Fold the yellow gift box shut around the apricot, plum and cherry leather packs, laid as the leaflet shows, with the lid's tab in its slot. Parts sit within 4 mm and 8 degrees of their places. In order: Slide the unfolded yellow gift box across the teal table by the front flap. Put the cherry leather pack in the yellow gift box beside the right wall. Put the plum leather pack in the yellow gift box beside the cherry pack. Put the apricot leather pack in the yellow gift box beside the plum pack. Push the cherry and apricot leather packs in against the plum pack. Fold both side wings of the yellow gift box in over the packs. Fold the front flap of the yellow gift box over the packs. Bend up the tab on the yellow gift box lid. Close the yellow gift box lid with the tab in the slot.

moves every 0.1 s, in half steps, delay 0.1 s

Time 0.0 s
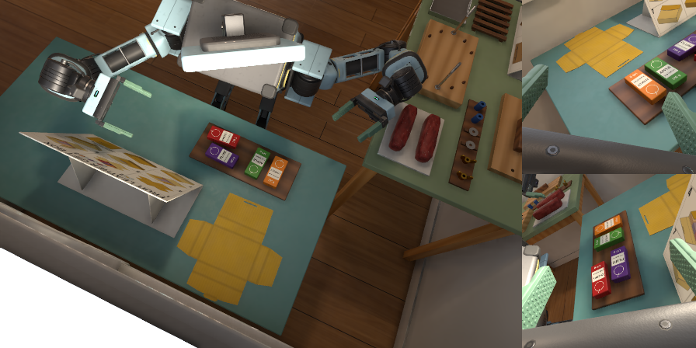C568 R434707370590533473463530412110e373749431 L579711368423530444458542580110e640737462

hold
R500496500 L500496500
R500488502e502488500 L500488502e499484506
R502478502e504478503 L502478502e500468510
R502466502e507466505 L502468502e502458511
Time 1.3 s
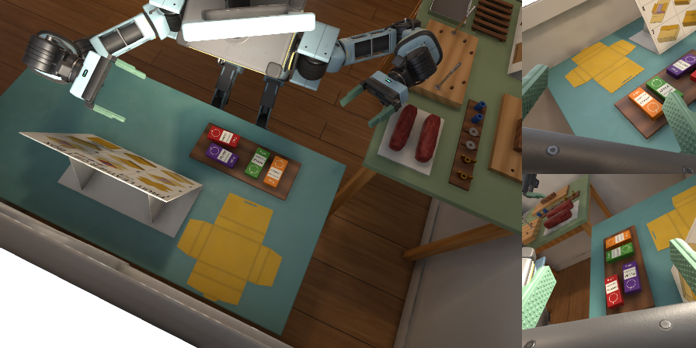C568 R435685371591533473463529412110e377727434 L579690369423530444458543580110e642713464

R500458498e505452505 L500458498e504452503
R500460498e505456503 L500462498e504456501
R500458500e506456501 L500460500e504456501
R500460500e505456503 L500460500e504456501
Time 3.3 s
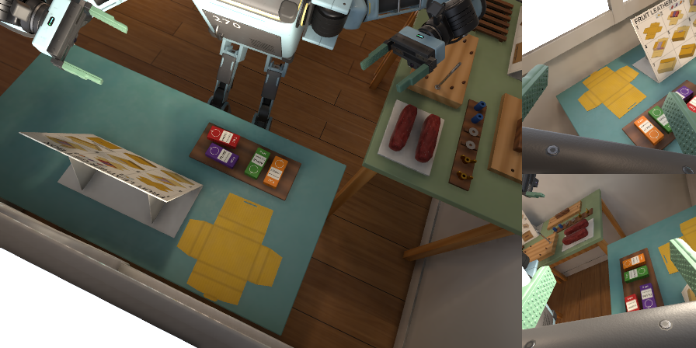C568 R434648370591533473463530412110e381686437 L579652368423531444458542580110e645669465

hold
hold
hold
L500500498
L501500496498498498500
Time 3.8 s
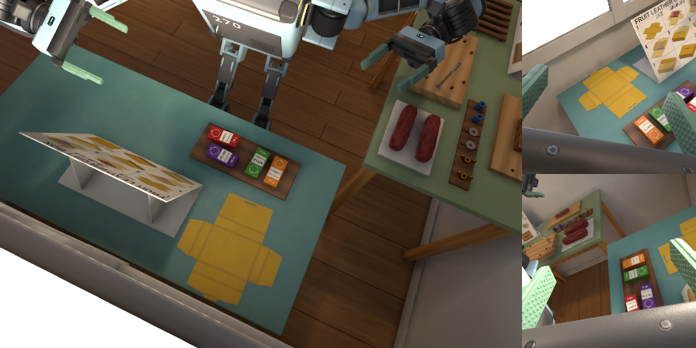C568 R434647370591533473463530412110e381686437 L579652368423530444458542580110e645669465

L504502493496498497500
R500498500 L506502489495498497500
L507504483495498495500
L508506479493496495500e503504486
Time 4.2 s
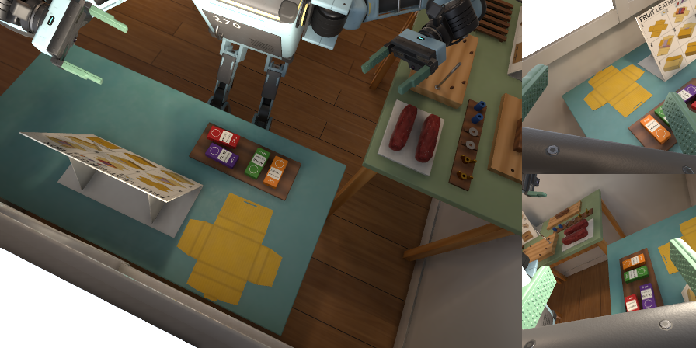C568 R434647370591533473463530412110e381686437 L580653366425531442458546578110e645669464

L509506475491494492500e503506484
L509506473489494492500e503506484
L512508470488494489500e503504484
L513508464486494489500e504504482
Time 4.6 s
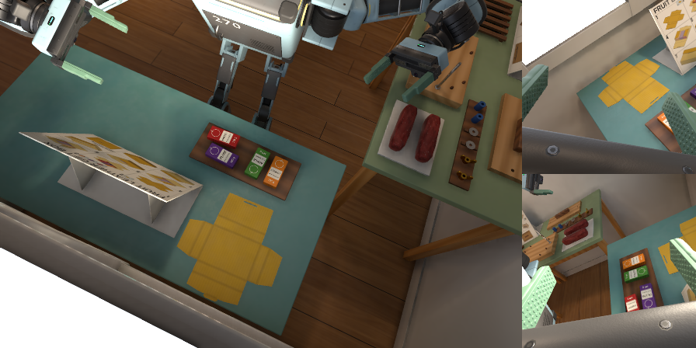C568 R434647370591533473463530412110e381686437 L582654360429531436458555573110e646671460

L514508462486494487500e504504478
L515508458484494487500e505506476
L515506456483492484500e505506476
L515508454481492482500e503506474
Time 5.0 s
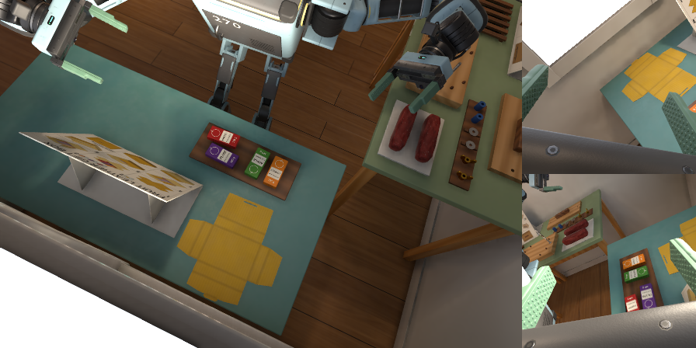C568 R434647370591533473463530412110e381686437 L585656351436530430462567564110e647672455

L516506452479492482500e503506474
L514506450477492481500e503506474
L512504449476494479500e502504470
L513504447474494476500e502510468
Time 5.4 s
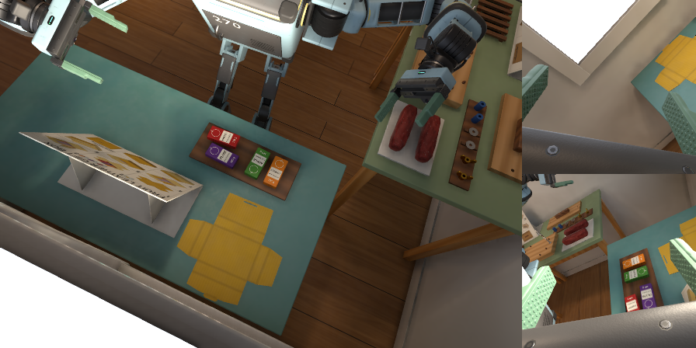C568 R434647370591533473463530412110e381686437 L588658340444526422470582549110e648673449

L511502447472494476500e501510465
L506500448472494476500e500506467
L502498447471494474500e499506463
L498496449469496471500e499508463
